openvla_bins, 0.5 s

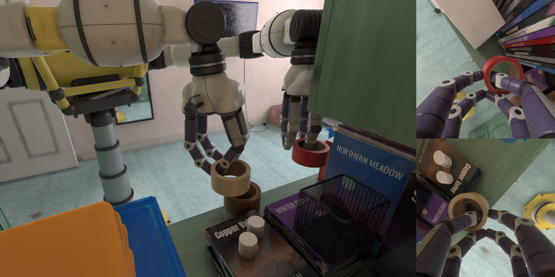R 32 64 620, 13 92 38, -90 -5 44, 5, tips 30 -15 234, 29 15 235, -29 10 233, -29 -9 233. L 283 12 729, 1 96 29, -13 29 -95, 6, tips 29 17 233, 29 -14 233, -29 -9 234, -29 10 234. Camera 482, -2 -91 -42

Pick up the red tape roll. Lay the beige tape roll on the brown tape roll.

148 133 137 130 129 129 0 128 128 128 128 128 128 128 128 128 128 128 128 128 128 128 128 128 128 0 128 128 128 128 128 128 128 128 128 128 128 128
